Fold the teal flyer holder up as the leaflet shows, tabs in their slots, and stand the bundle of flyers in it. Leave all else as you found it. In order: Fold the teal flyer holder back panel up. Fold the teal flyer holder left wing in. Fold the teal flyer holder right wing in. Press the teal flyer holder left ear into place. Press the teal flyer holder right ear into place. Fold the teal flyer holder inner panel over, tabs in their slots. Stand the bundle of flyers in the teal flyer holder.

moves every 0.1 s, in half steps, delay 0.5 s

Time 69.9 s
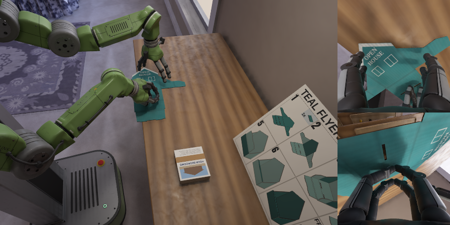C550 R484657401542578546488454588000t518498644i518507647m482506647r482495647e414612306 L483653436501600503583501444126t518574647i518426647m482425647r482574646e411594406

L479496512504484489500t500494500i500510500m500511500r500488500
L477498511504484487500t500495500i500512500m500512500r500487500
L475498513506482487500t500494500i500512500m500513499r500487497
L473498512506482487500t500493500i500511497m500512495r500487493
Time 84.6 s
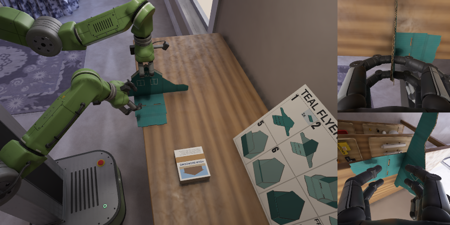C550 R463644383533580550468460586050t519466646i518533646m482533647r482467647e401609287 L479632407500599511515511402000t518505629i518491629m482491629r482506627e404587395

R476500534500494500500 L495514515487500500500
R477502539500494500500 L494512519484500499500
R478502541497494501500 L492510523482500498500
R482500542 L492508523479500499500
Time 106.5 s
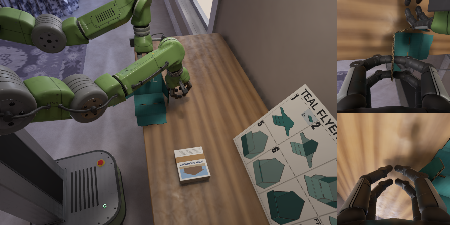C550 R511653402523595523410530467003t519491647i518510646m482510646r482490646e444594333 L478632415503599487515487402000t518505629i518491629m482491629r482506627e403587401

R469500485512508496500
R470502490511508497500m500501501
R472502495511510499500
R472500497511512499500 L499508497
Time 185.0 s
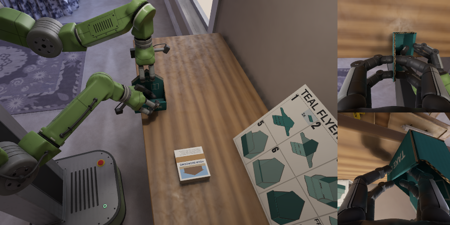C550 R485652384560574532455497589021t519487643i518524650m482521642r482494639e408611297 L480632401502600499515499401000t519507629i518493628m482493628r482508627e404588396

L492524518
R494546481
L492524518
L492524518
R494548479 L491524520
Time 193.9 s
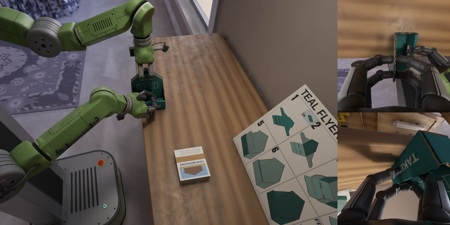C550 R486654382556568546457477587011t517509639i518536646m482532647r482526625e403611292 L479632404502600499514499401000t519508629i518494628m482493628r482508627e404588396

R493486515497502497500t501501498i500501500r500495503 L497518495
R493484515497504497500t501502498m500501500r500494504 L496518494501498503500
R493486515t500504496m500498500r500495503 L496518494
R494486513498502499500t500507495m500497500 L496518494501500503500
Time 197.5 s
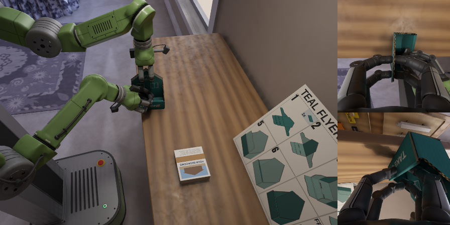C550 R481651385562571534463488592017t516501641i518534648m482522648r482517630e406611294 L479632403501600505512504401000t519506629i518491628m482490628r482505627e404587395

Rt500480504i500501500m500500499r500485510
Rt500479502m500501500r500486506
Rt500490500m500501500r500487504
Rt499503499r500487503
Rt500514499r500487503
Rt500514499r500487502
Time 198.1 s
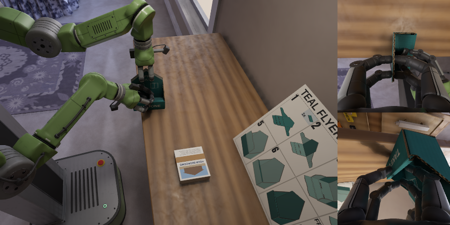C550 R481649387562570535463487592035t517482645i518534648m482521648r482504640e406611295 L479632402501600504512504401000t519506629i518491628m482490628r482506627e404587395

Rt501518497i500499500r500490502
Rt501522494
Rt501524492
Rt501524489
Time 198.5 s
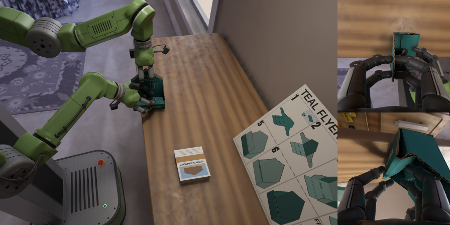C550 R481649387562570535463487592040t516478646i518534648m482522648r482489645e406611295 L479632402501600504513504401000t519506629i518491628m482490628r482506627e404587395

Rt500518489
Rt500513489
Rt500508491
Rt500503493
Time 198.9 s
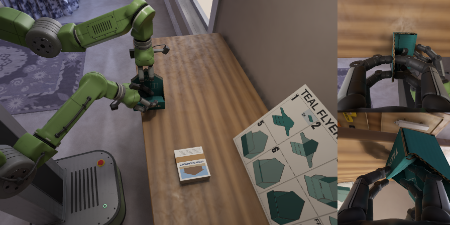C550 R481649386562570535463487592030t517491645i518537648m482522648r482479647e406611295 L479632402501600504513504401000t519506629i518491628m482490628r482506627e404587395

Rt500494496i500492499
Rt501488498i500484498
Rt501483500
Rt501485503
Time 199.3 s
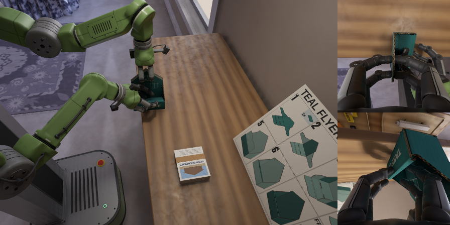C550 R481650386562570535463487592027t516493642i518536648m482522648r482479647e406611294 L479632402501600504513504401000t519506629i518491628m482490628r482506627e404587395

Rt500492506i500494499
Rt499505504
Rt499510501
Rt500510499
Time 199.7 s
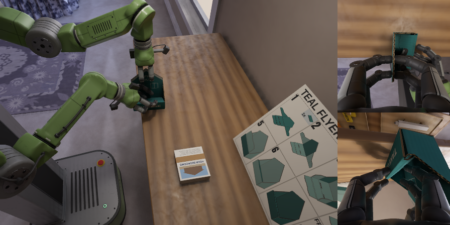C550 R481649387562570535463487592029t517480639i518525647m482522648r482479647e406611295 L479632402501600504513504401000t519506629i518491628m482490628r482506627e404587395

Rt500507498
Rt500510497
Rt500513495
Rt500515493
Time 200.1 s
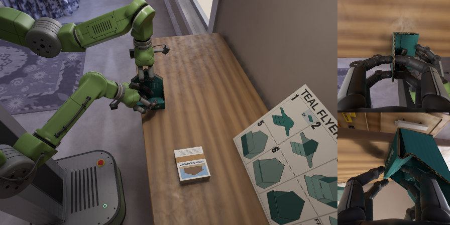C550 R481649387562570535463486592029t517478644i518524647m482522648r482479647e406611295 L479632402501600504513504401000t519506629i518491628m482490628r482506627e404587395

Rt500513493
Rt500509494
Rt501504497
hold
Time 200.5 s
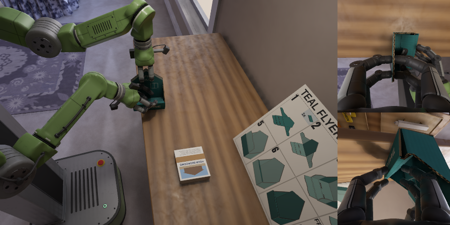C550 R481649387562570535463486592023t517485643i518523647m482522648r482479647e406611295 L479632402501600504513504401000t519506629i518491628m482490628r482506627e404587395

Lt500488491i500519488m500520487r500484489
L496516499499500502500t500494496i500509495m500510495r500492496
Rt499491505 Lt500501500i500501500m500501500r500499500
Rt498486507 L497512501499500502500i500499500m500499500r500501500
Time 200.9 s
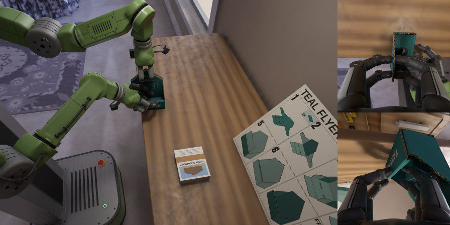C550 R481649387562570535463487592017t517490640i518523647m482522648r482479647e406611295 L479632402501600504513504401000t519506629i518491628m482490628r482506627e404587395

Rt497483507 L497508503t500502500m500498500r500502500
Rt498491503 L499492502t500503500i500498500m500498500r500502500
Rt501504498 L502478501t500504500i500496500m500496500r500504500
R498498499t502510496 L498500499t500512503i500491502m500491502r500511502
Rt502509496 Lt500509501i500493502m500493502r500511503
Rt501505498 L496506499t500506501i500495502r500508503
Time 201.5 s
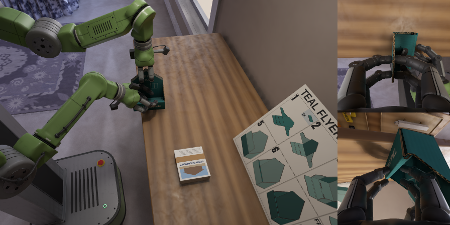C550 R481649387562570535463486592026t516479645i518521646m482522648r482479647e406611295 L479633402500600504512504401001t519507629i518490628m482490628r482507627e404588395

Rt500506498
Rt500509497 Lt500501500m500499501
Rt500511495 L498498499i500499501
Rt500510494 L500490500
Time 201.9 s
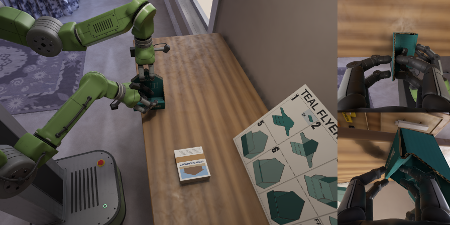C550 R481649387562570535463486592024t516480644i518520646m482522648r482479647e406611295 L479633402500600504512504401015t519516631i518485629m482484629r482514628e404587395

L501480498i500499500
Rt500504497 L503470499
Rt499500500 L502464501
Rt500496503 L504458506
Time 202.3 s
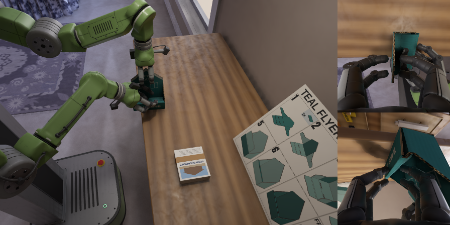C550 R481649387562570535463486592021t517485643i518522647m482522648r482479647e406611295 L479633402500600504512504401021t519519630i518482630m482481630r482519630e403587395

L503454509
L501456515500498500500
Rt501498501 L497462522501496498500
R498500499501502504500t501499500 L492468529502490494500
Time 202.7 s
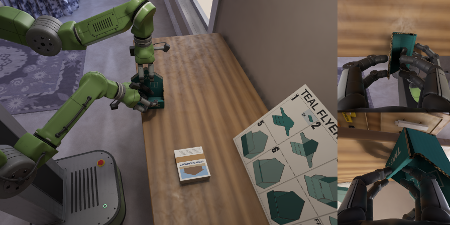C550 R481649387562570535463486592019t517489640i518524647m482522648r482479647e406611295 L480628402501600504512504401023t519519630i518481630m482481631r482519630e405584395

R498502499501504509500 L487474532501486490500
R500502500503504511500t500502498 L485478537501486490500
R501504498504506514500t499503498 L484480541501484490500
R501504498504506514500t498505497 L483482545501484490500
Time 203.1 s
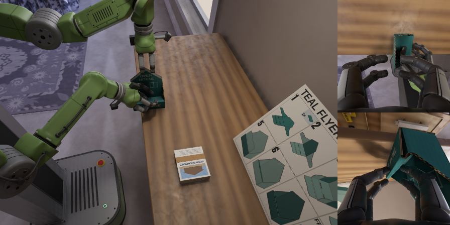C550 R481649387562570535463486592021t517485643i518522647m482522648r482479647e406611295 L481619405501600504514504401023t519519630i518481630m482481631r482519630e406579396

R500504500503506516500t498505498 L480486548503486491500
R500504500500506519500t499505498 L479488550503486492500
R499504502497506520500t500504500 L479490550503486492500
R499504502497506520500t502503501 L480494548503488492500
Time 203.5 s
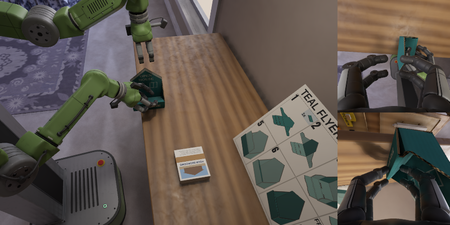C550 R481649387558574535467482593021t517484642i518521646m482522648r482479647e407611296 L478613413507600505524503403023t519519630i518481630m482481631r482519630e402579398

R502506501495504522500t504501502 L481496544502490494500
R502506501495504522500 L483496539502492494500
R501506503494504523500 L485498533501492496500
R499508502492504523500t497495499 L489500520
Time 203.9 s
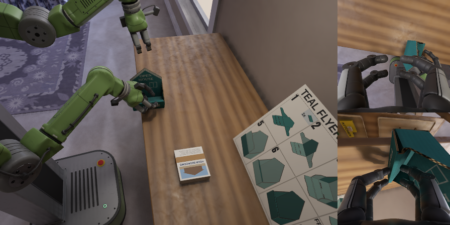C550 R481650387549581533474477594019t515487641i518522646m482522648r482479647e410611300 L474610424514599507535502406023t519519630i518481630m482481631r482519630e397581399

R502506501491504520500t495494498 L496500505501498498500
R502506501489502520500t495493497
R502508501487502521500t499499500 L499498497
R499498497500500500500t502502501 L499498497
